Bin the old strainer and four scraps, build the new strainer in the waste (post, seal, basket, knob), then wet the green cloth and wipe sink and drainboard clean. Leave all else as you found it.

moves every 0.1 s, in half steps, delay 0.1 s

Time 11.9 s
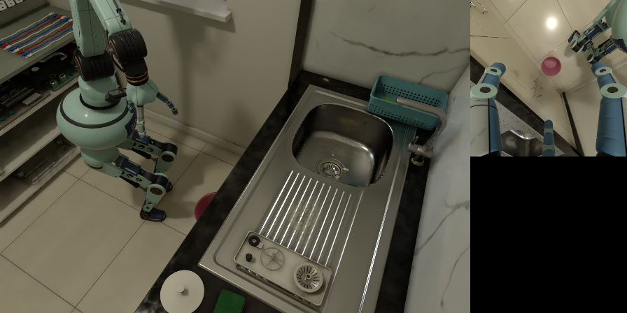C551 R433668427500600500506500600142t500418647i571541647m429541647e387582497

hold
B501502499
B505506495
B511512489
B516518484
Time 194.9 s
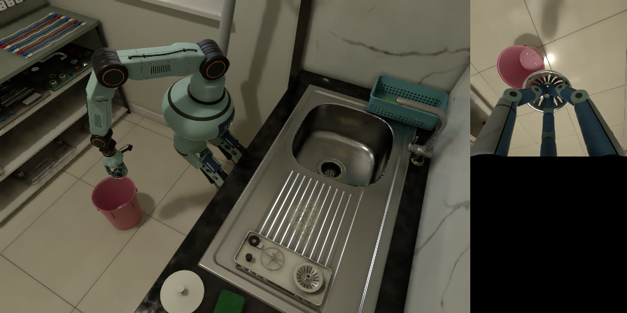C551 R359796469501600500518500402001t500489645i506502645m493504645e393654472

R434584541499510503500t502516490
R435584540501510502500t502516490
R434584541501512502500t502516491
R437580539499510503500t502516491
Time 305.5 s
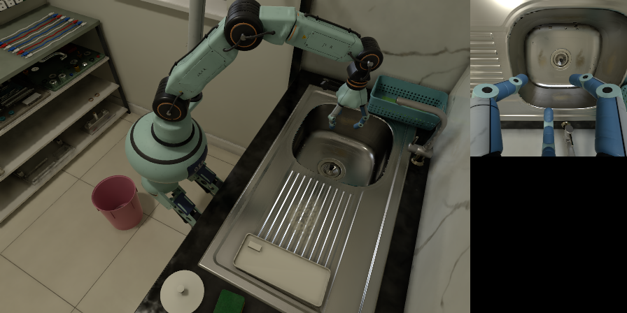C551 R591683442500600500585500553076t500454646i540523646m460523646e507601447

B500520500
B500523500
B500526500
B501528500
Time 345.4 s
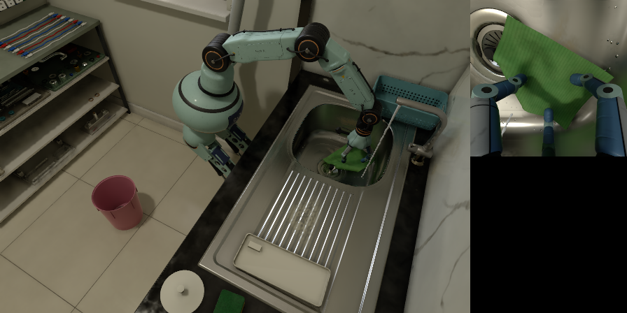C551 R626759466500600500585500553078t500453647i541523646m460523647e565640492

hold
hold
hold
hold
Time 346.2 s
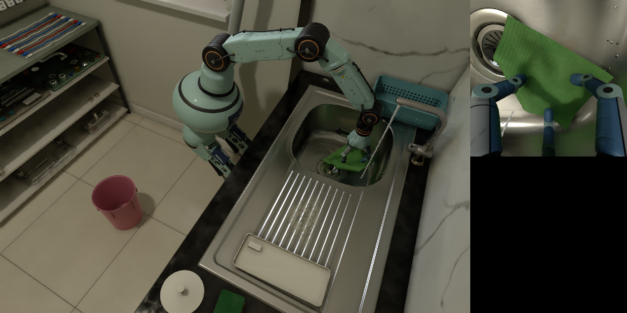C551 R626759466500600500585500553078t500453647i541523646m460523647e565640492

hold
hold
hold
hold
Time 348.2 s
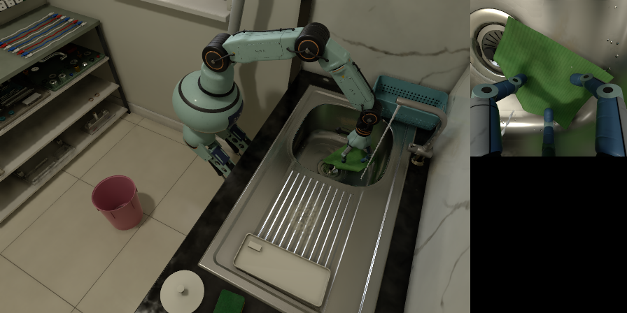C551 R626759466500600500585500553078t500453647i541523646m460523647e565640492

R500506500
R503508501
R503510501
R500510500
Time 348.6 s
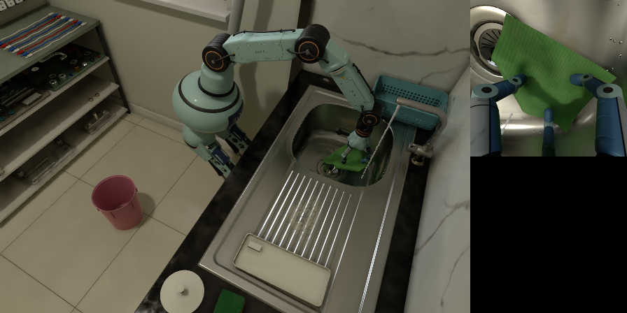C551 R627760466500600500585500553078t500453647i541523646m460523647e565642492

R498510501
R498508501
R500506500
R500506500
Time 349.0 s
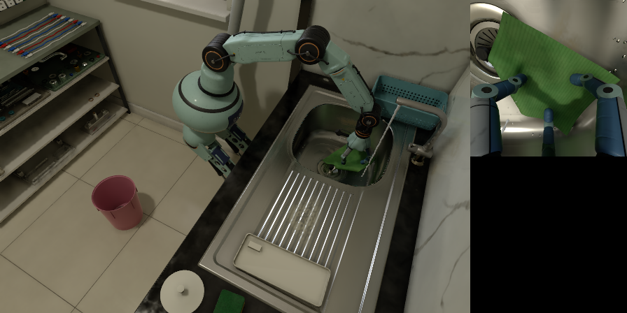C551 R627762466500600500585500553078t500453647i541523646m459523646e566643492

hold
hold
hold
hold
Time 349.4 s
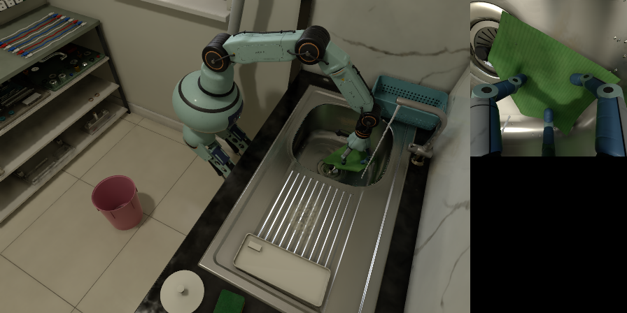C551 R627762466501600500585499553078t500453647i541523646m460523646e566643492

R498506501t500505500i495498500m504498500
hold
Rt500505500
Rt500505500i496498500m504498500
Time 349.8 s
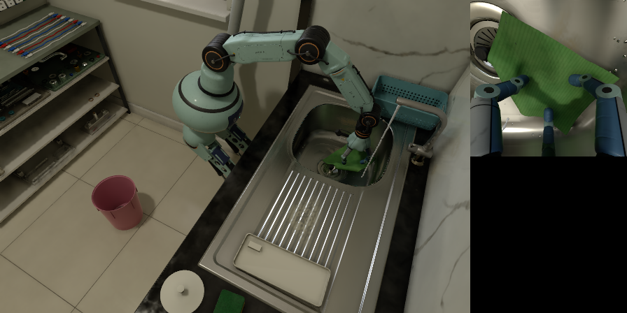C551 R627762466501600500585499553072t500457647i538522646m462522646e566643492

Rt500505500i496498501m504498501
Rt500505500
Rt500505500i496498500m504498500
Rt500505500i495498500m504498500
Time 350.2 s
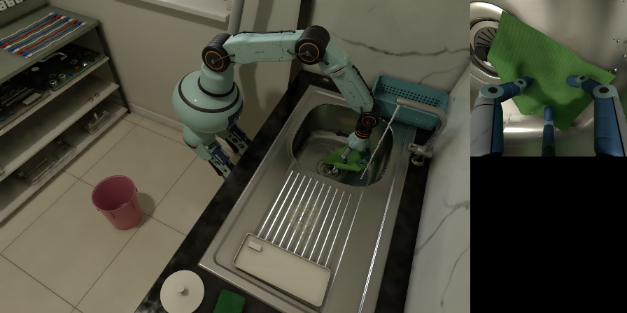C551 R627762466501600500585499553064t500463647i536520647m464520647e566643492

Rt500505500i495497500m504498500
Rt500505500m504498500
Rt500505500i496498500m504498500
R500506500t500505500i495498500m504498500
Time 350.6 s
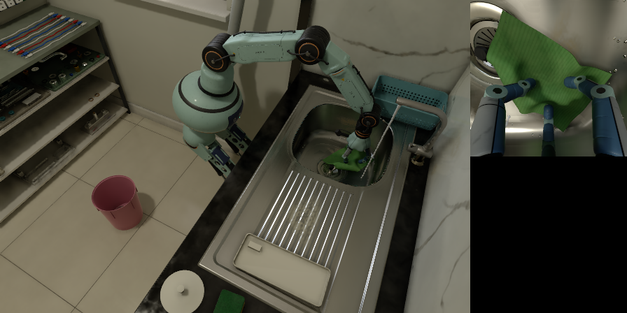C551 R627762466501600500585499553054t500469647i532518647m468518646e566643492

Rt500505500i496498500m504498500
Rt500505500i496498500m499501501
Rt500505500i496498500
Rt500505500i496498500
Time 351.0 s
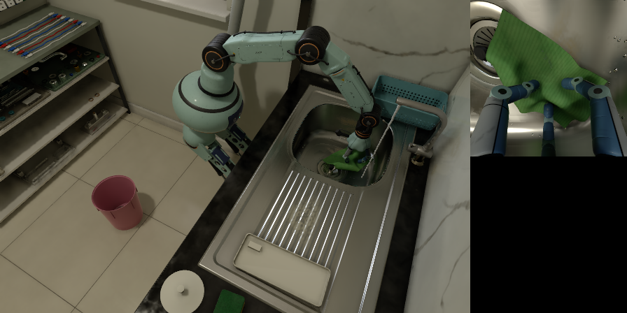C551 R627762466501600500585499553044t500475647i527516646m471517646e566643492

Rt500505500i496498500
Rt500505500i496498500
Rt500505500i496498500
Rt500505500i496498500
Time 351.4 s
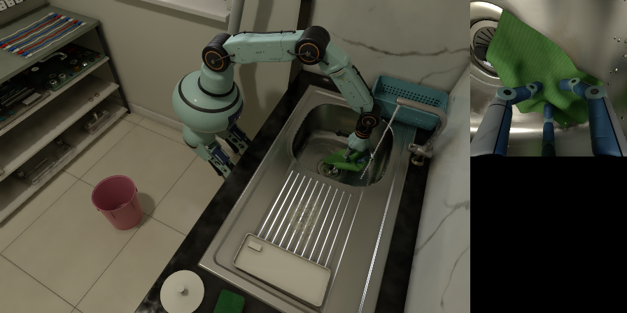C551 R627762466501600500585499553037t500481647i523513646m471517646e566643492

Rt500505499i496498500
Rt500506499i496498500
Rt500505500i496498500
Rt500504500i496498500
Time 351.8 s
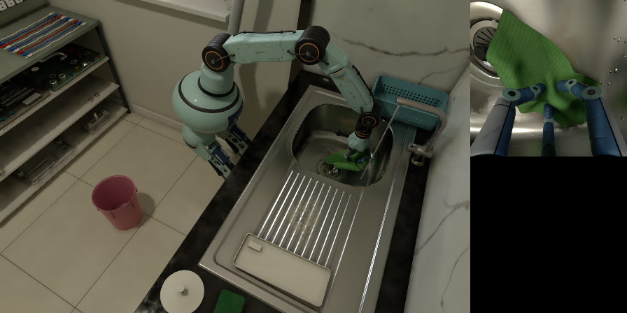C551 R627762466501600500585500553031t500487646i520512647m471517646e566643492

Rt500504500i496498500
Rt500505500i496497500
Rt500505500i496497500
Rt500505500i495497500
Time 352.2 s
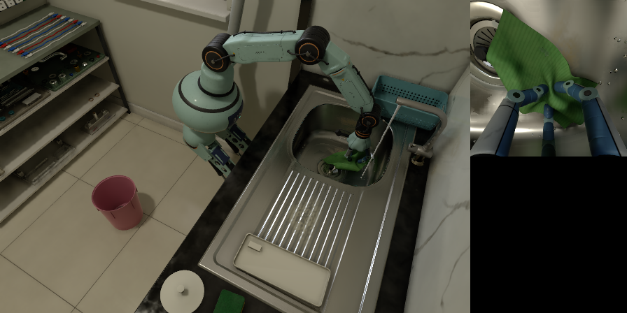C551 R627762466501600500585500553025t500492647i516509647m471517646e566643492

Rt500506500i495497500
Rt500507499i495497499
Ri494497499
Rt500507496i494496497m504497499
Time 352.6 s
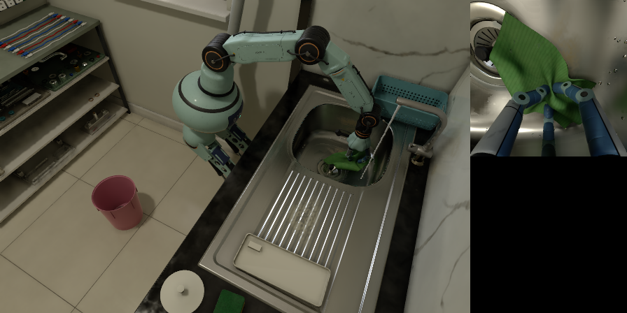C551 R627762466501600500585500553021t500495648i513509648m470517646e566643492

Rt500514491i484489490m515491495
Rt500522486i474484482m525485489
Rt500525483i470481477m527485486
Rt500525483m518490490
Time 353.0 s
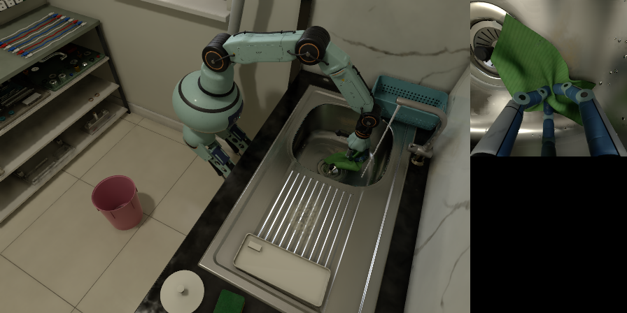C551 R627762466500600500584500553008t500497647i512509647m485509641e566643492

Rt500525483i470480477
hold
hold
R500498500498500501500
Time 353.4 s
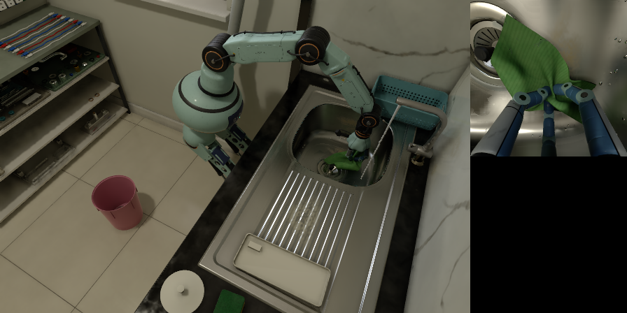C551 R627762466500600500584500553007t500498647i511510647m486509641e566643492

R500490500497500499500
R502480499494500499500
R502472499494500499500
R501468497494500499500
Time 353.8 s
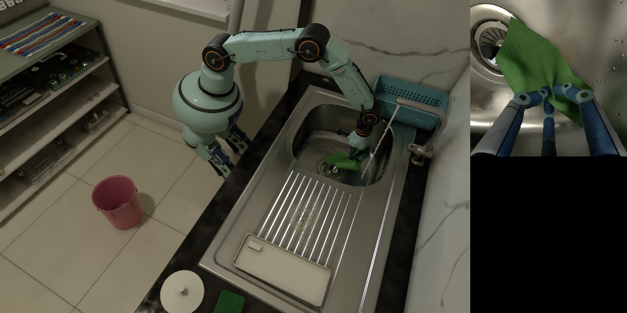C551 R627759465501600497584501554007t500498647i511510647m486509641e565641493

R500466496493500500500
R501462490485502498500
R502458485475506494500
R504454479469508491500
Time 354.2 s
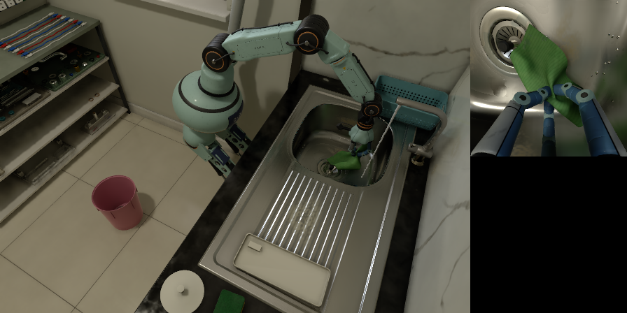C551 R627751463503599488585504552007t500498647i511510646m486509641e564635495

R504454479467508492500
R505458474466510490500
R506468468466510490500
R509480464468510489500
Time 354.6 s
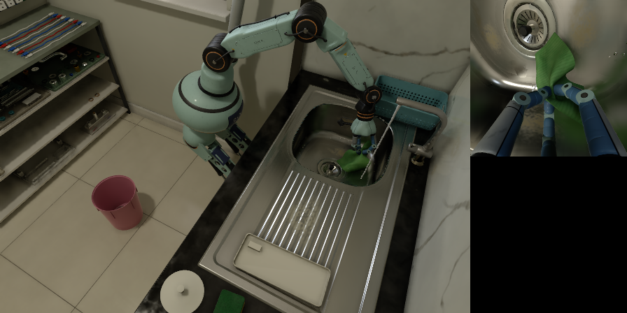C551 R628742457508593464589510545007t500498647i511511646m486509641e561626500

R508496463469510488500
R508502467474510488500
R506504475481508493500
R502502485488504496500
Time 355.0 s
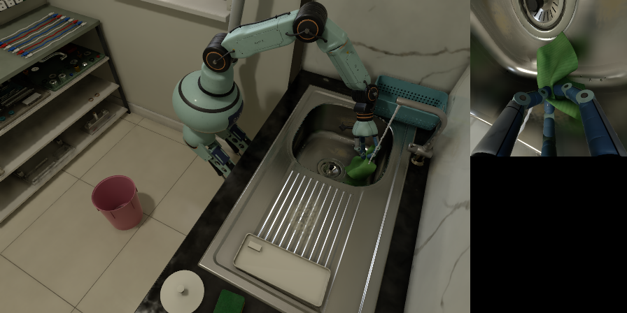C551 R630740449512583446593510536007t500498647i511511646m486510642e562627501

R501502494
hold
hold
hold
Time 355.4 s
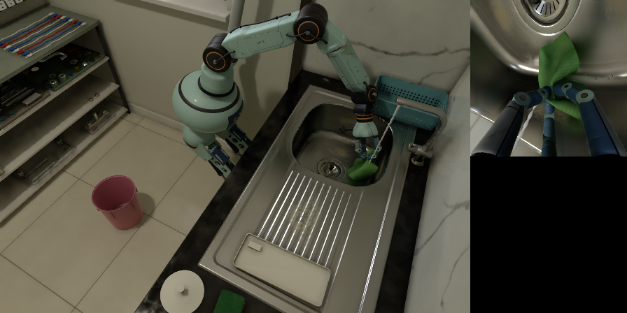C551 R630741448513581443593510535006t500498647i511511646m486510642e563629501

hold
hold
hold
hold
